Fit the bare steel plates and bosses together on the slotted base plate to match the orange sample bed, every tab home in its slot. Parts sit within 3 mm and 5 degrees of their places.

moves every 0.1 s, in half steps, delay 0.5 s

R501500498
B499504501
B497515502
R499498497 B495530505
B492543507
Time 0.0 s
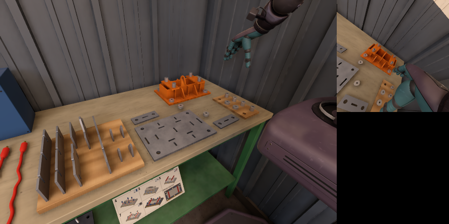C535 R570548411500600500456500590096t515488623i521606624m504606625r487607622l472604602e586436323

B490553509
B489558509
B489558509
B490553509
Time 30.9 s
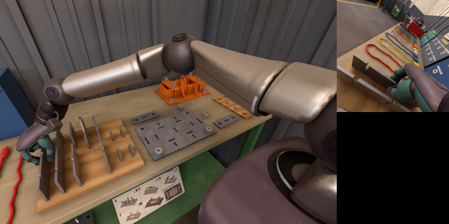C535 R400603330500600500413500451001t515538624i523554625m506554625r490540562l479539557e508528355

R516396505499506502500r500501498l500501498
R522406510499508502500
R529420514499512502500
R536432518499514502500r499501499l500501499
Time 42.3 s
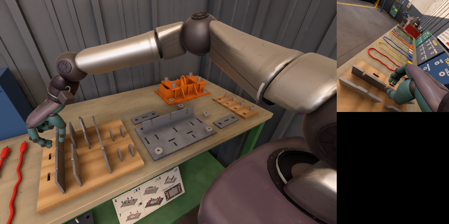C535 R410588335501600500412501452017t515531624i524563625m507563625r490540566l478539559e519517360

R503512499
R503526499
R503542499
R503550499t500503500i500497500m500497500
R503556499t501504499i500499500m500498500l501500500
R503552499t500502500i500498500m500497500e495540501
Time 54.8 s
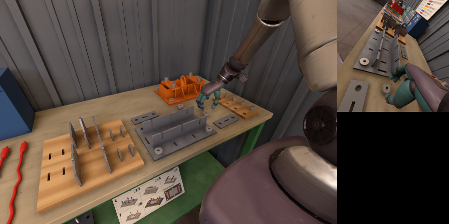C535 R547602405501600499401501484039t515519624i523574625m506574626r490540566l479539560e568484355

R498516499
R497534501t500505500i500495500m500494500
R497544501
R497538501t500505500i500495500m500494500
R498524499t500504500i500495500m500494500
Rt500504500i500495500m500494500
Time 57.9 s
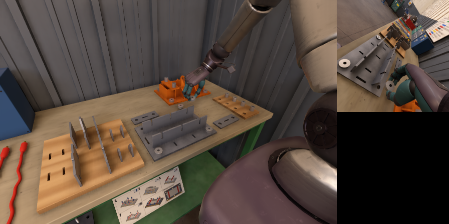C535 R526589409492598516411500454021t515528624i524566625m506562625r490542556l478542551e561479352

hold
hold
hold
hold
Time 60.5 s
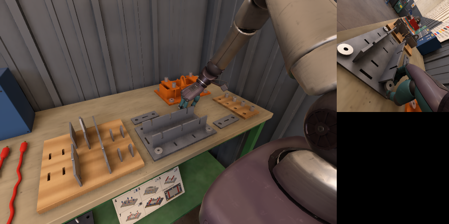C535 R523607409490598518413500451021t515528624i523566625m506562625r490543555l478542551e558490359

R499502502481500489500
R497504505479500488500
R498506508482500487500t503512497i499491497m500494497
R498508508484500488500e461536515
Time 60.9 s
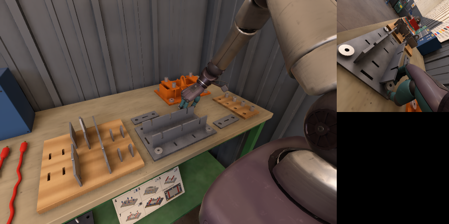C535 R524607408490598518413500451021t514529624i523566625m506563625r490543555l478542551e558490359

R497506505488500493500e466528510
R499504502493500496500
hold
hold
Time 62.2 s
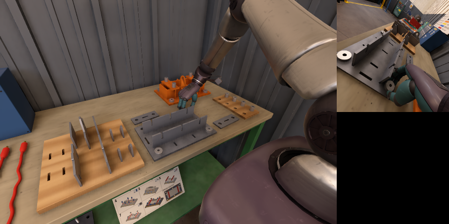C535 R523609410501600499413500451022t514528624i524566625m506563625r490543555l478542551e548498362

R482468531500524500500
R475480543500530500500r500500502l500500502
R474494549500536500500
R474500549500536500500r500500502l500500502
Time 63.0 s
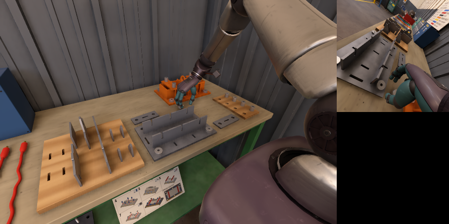C535 R520601415501600500408500462038t515520624i524574625m506573625r490541561l478539556e547494361

Rr500499501
hold
hold
R502516497r500500501
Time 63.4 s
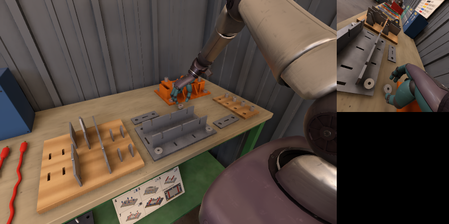C535 R516602423501600499402500481038t515520624i524574625m506573625r490541564l478539559e546497362

R502532497t500504500i500495500m500496500
R502542497
R501538498i500495500m500496500
R501524498t500503500i500495500m500496500
Ri500495500m500496500
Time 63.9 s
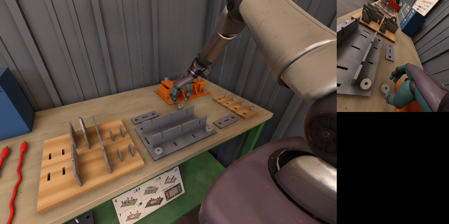C535 R515602424500600500401500483038t515520624i524574625m506573625r490540565l479539559e547498362

Rt500503500i500495500m500496500
Rt500498501i500499500m500496501
R501500498m500496501
Ri500501500m500495500
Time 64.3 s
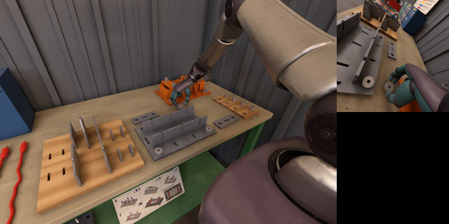C535 R516608424500600499401500483030t515524624i524569625m506569625r490540566l479539560e546502364

Rt501506499i500496499m500498499r500500499
R501496498t501512498i499494499m500498498r500500497l500500498
R501484498t500508498i499496499m500499498
R499470495t500508498i499496499m500497498r500500497l501500497
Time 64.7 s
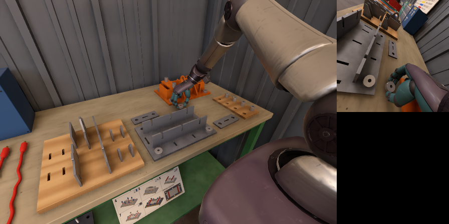C535 R516610424500600500401500483025t515524624i524565626m506565625r490540566l479539560e546503364

R491458488502498501500t500508498i499494498r500500497
R481454477504496500500t501509498r500500497l501501497
R461454459504492500500r500500497e487446474
R443456442506488501500t501511498m500496499r500500497l500500498
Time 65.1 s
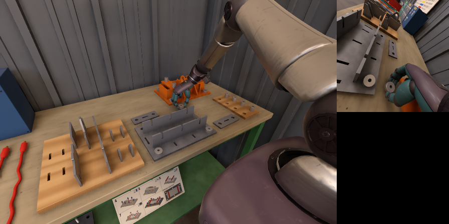C535 R516610424500600500401500483023t515525625i524564625m506562625r490540565l479539559e546503364

R428460424508484502500t501512497i499493498m500495498r500501497l500500498
R420466415510482503500t502513497i499492498l500500498
R412472405511480504500r500501498l500501498
R410476404511478504500m500495498e474446457
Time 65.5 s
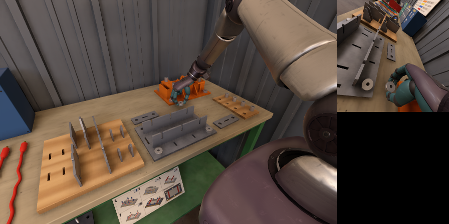C535 R514604422500600501402500482022t515525624i524564625m506562625r490540561l479539556e546497362

R410478404511478504500t501513497r499501499l500501499e476452461
R410480404511480504500e475460463
R412486405511480504500e474468464
R416492410510480506500r500501499l500501499
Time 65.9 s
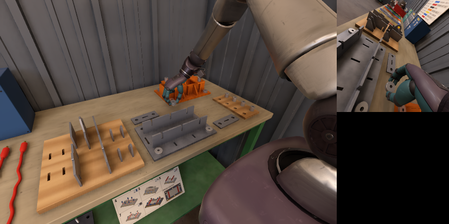C535 R503597411499600505403500474022t515526624i524564625m506562625r490541558l479540553e541486355

R430500425509484505500
R446512441505488503500
R468530463503492502500
R484546479
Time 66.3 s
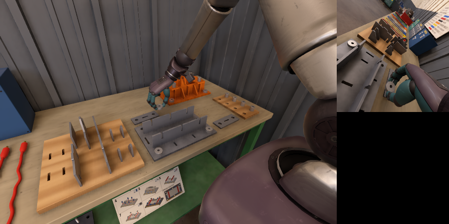C535 R486593394495599512408500462022t515526624i524563625m506562624r490542557l478541551e537476348

R496550491
R500544496
R503526499
hold
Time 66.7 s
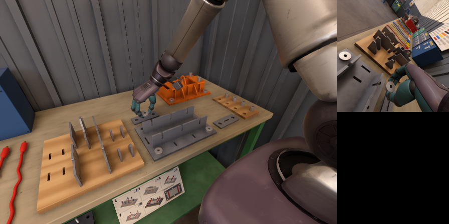C535 R473593381491598517412500452022t515526624i524563625m506562624r490543556l478542551e532473343

hold
hold
hold
hold
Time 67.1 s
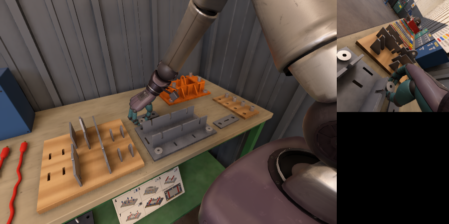C535 R470602378490598518413500451022t515526624i524563625m506562624r490543556l478542551e531478347

hold
R503498499
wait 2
R502502501t502513497m500496499r500501500
R500506500
R500510500
R500510500
R501510498
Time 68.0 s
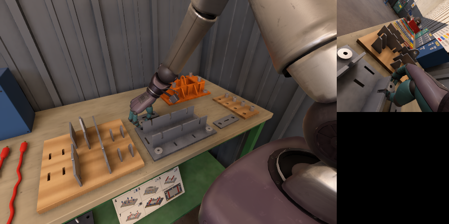C535 R470603378490598518413500451022t515526624i524563625m506562624r490543556l478542551e531479348

R501510498
R503510499e507510511
R503510499e507510511
R504508498e505508507
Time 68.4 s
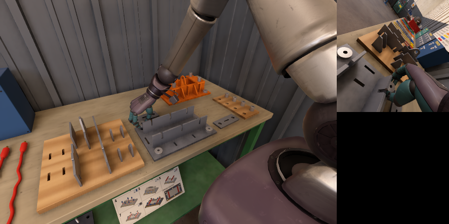C535 R470604379490598518413500451022t515526624i524563625m506562625r490543556l478542551e530480348

R503504495
R504502493
hold
R506500494
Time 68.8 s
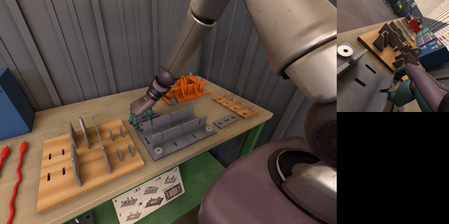C535 R470607379490598518413500451022t515526624i524563625m506562625r490543556l478542551e530482349

R506500494498500499500
R505500496495500497500
R503500499488500493500
R501502503483500490500
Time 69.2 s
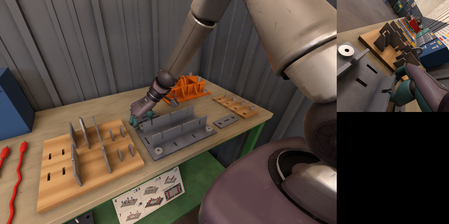C535 R470608378490598518413500451022t515526624i524564625m506562625r490543556l478542551e531483350

R499504506479500488500
R498506508479500488500
R499508509483500490500i499491497
R500508507488500493500
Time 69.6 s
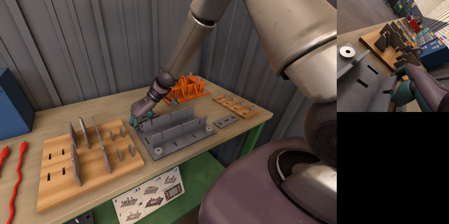C535 R471608377491598516413500451022t514526624i524564626m506563625r490543556l478542551e531483350

hold
hold
hold
R503498499
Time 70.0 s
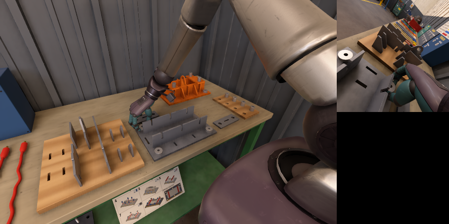C535 R470608378498600504413500451022t514526624i524564626m506563625r490543556l478542551e525486350

hold
hold
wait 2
R503498499
hold
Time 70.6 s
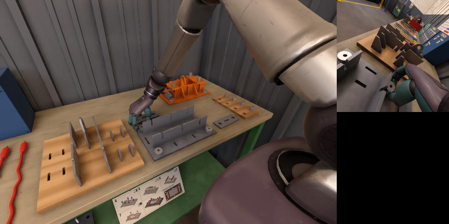C535 R470609379500600500413500451022t515526624i524564625m507563625r490543556l478542551e522488350

hold
Rt503512497m499496499
R502500501t501506499i499496499m500498500
R502502501500502500500t500499500i500501500m501500500
Rt500498500i500502500m500502500
R503498499500500500500t500496500i500504500m500505500
R503484499t500494500i500508500m500509500r500498502l500499502
R501466498t500505500i499501500m500499500r500497510l501497509
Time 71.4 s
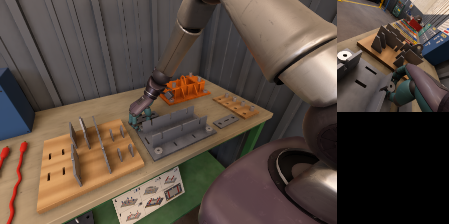C535 R470609379500600500413500451022t515526624i524564625m506563625r490543556l478542551e522488350

R495450497t500506500i499500500
R490440494i499500500
R478438490t500501500i500499500m500499500r500500502
R466440487t500505499i500496499m500498499r500500499
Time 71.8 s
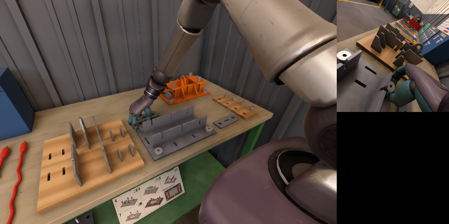C535 R470609379500600500413500451029t515523624i524567625m506566625r490543556l478542551e522488350

R451444481t500503500i500495500m500499500r500500501
R439446478t500499500i500498500m499500500e479482472
R424448472t500503500i500499500m500498500r499500500e473486471
R411450467t500499500i500501500m500501500r499500500e466492471
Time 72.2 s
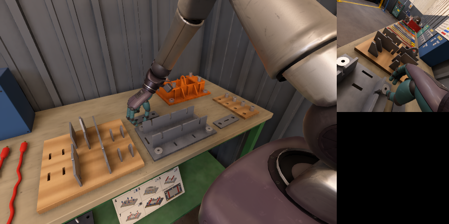C535 R469600379500600500413500451024t515527624i523569625m506564625r490540565l479539559e523483347

R401452464t500505499i500498499m500498499r500500499l500500499e458498469
R395456462t501509497i500495499m500495498r501500497l500500497e454504469
R391460460t501513497i499493499m500493498l501500497e451512469
R391462460t501509497r500500497e449516473
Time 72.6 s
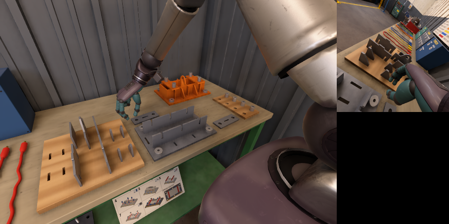C535 R459590375500600500413500451020t515529624i523565625m506564625r490540566l479539559e520478341

R399466463t499492503i500503501m500505502r500500502l500500502
R411472467r500500502l500500502
R434484474t499490503i501504501r500500502
R454492483r500500502l500500501
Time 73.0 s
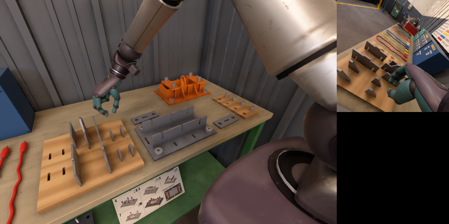C535 R441582369500600500413500451009t516536622i523562624m506560624r490540564l479539558e513477336

R478498490l500500501
R491498495
hold
R503498499500500500500
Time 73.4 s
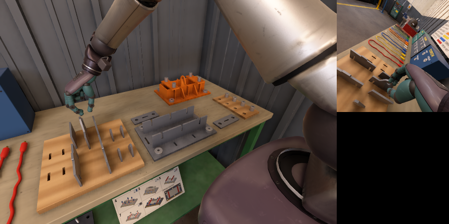C535 R423577363500600500413500451015t515533624i523563625m506562625r490540565l479539558e504480331

hold
hold
R503514499
R503530499
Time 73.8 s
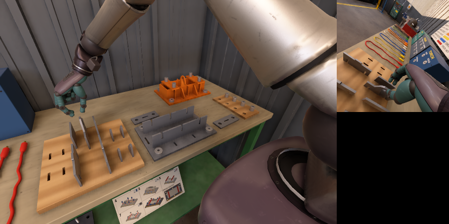C535 R419577361500600500413500451017t515531625i524563625m506563625r490540566l479539559e501482329

R503548499
R503558499
R503560499e491536520
R504558498t500503500i500497500m500497500
R504546500t500505499i500498500m500498500r500500499
R504534498t500505500i500496500m500496500
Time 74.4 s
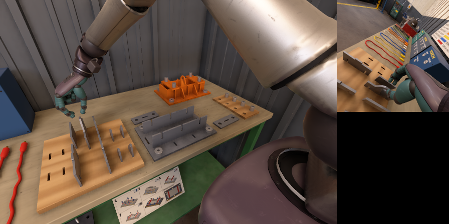C535 R419579361501600500413500451017t515530625i524563625m506563625r490540566l479539559e500483330

R503518499t500504500i500495500m500495500
Rt500503500m500495500
Rt500504500i500495500m500495500
Rt500504500i500495500m500495500
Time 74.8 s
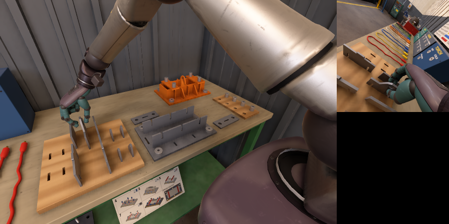C535 R419590361501600500413501451016t515531625i524563625m506563625r490540566l479539559e498489333

Rt500499500i500495500m500499500
Rt500506498i499498499m500498498
Rt501513495i499496498m500495497r500501498l500500498
Rt502518493i498495497m499493496r500500497l501500497
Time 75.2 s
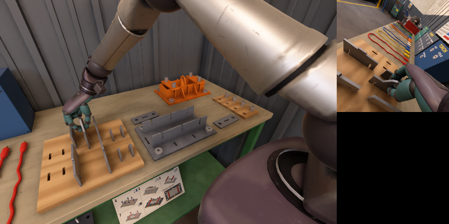C535 R419595361501600500413500451006t515536624i524557625m506557625r490540566l479539559e498492334

Rt502516494i498493497r500500497
R503496499m499492497r500500497l501501497
R503484499r500500497
R503468499r500500497l500500498
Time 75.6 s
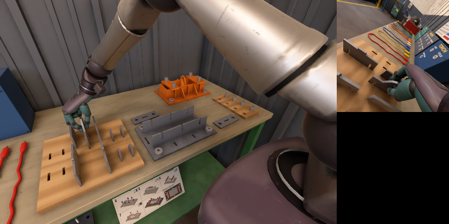C535 R419594361500600500413500451003t515536625i524554626m506555625r490540566l479539559e498491334

R503446499i499492497r500500497l500500498
R507428500
R513418501t501515495r499501498l500501498
R520418502e526456487
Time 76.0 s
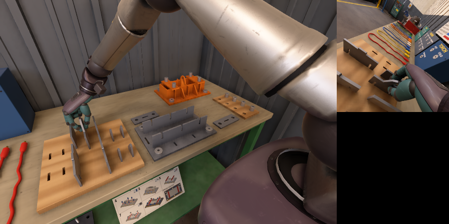C535 R419595361500600500413500451001t515539624i523555625m506555625r490540562l479539556e498492334

R528424504
R536432505r500501499l500501499
R544444507
R551452508
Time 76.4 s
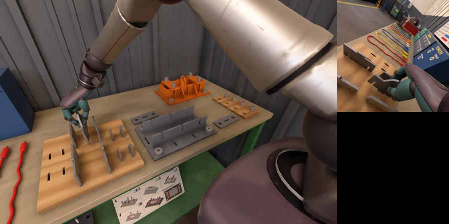C535 R419588361500600500413500451001t515538624i524555625m506554626r491540559l479540553e499487332

R559462509499500502500r500501499
R568468510
R578478513
R583484513
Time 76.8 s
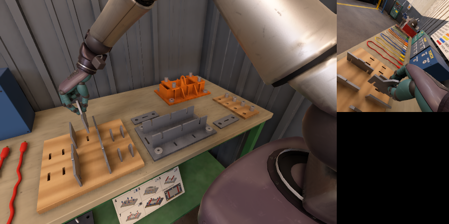C535 R423575362500600500413500451001t515538624i524555625m506555626r490541557l479541552e504479329

R591494514502500501500e550472506
R602502515
R613508517501498503500
R621510519
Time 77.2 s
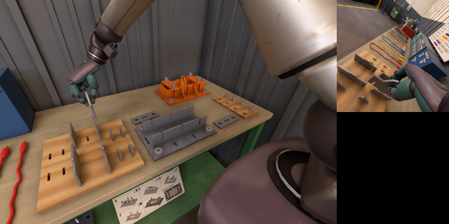C535 R433568364500600500413500451001t515538624i524555625m506555626r490542556l478541551e511472328

R624512521
R627514520499500502500
R627514520
R627514520501500503500e552490514
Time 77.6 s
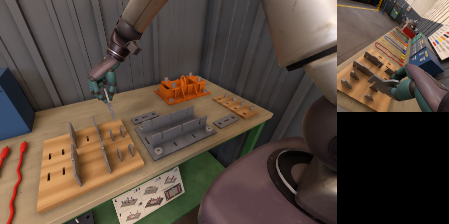C535 R448567366499600501413499451001t515538624i524555625m506555626r490542556l478541551e520466328

R624514521e551494516
R622518520
R615522518500500500500
R600522514
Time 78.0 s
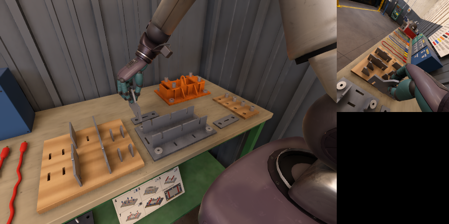C535 R469570370497600501413498450001t515538624i524555625m506555626r490542556l478541551e529463329

R573522510
R547520506500500500500
R524512502
hold
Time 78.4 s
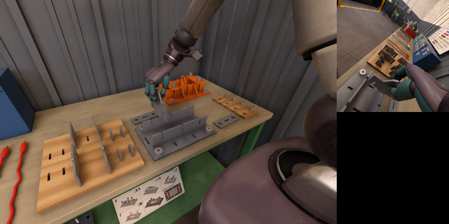C535 R491573374496600501413497450001t515538624i524555625m506555626r490542556l478541551e538461331

hold
hold
hold
R501500498
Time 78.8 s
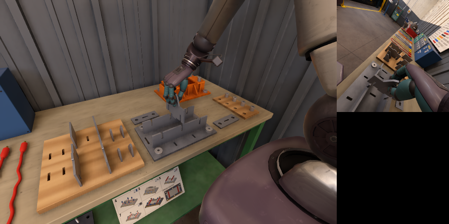C535 R506577376496600501413497450001t515538624i524555625m506555626r490542556l478541551e542462334

R503504499501498503500
R503508499500496504500
R503510499
R501510498
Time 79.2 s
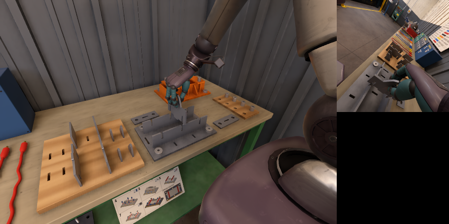C535 R507578376496600501413497451001t515538624i524555625m506555626r490542556l478541551e543463335

R501510498
R501510498
R501510498
R501510498
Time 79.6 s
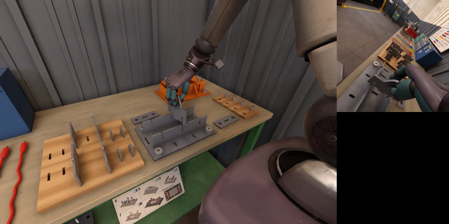C535 R507579377495600501414496450001t515538624i524555625m506555626r490542556l478541551e543464336

R501510498
R501510498
R501510498m500492495r500501499
R503510499
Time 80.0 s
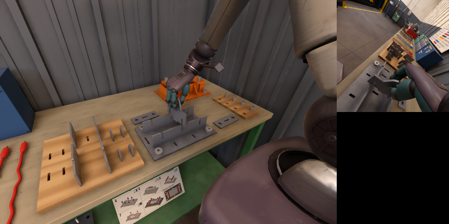C535 R507582377494600501414495449001t515538624i524555625m506555626r490542556l478541551e543465338

R503510499
R503510499
R501508498
R501508498
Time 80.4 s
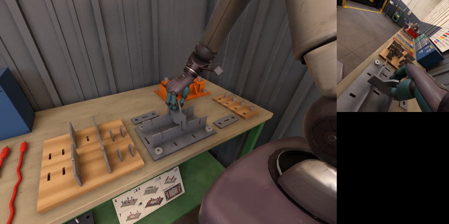C535 R507585377494600501414495449001t515538624i524555625m506555626r490542556l478541551e543466339

R501510498
R501510498
R501510498
R501510498
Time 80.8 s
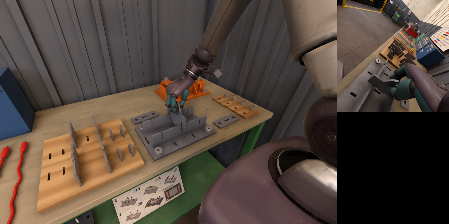C535 R507587377494600501414495449001t515538624i524555625m506555625r490543556l478541551e542468340

R501510498e507508508
R501510498
R501510498
R501510498
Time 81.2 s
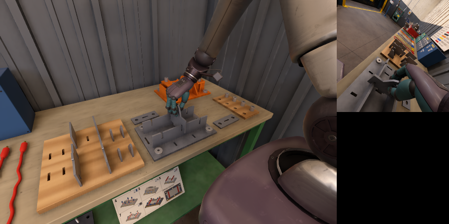C535 R507589377494600501414495449001t515538624i524555625m506555625r490543556l478541551e542469342

R501510498
R503510499
R503510499
R503508499
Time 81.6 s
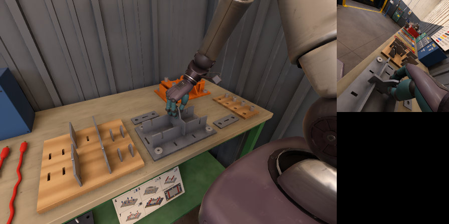C535 R507592377494600501414495449001t515538624i524555625m506554625r490543556l478541551e543470343

R501506498
R501504498
hold
hold
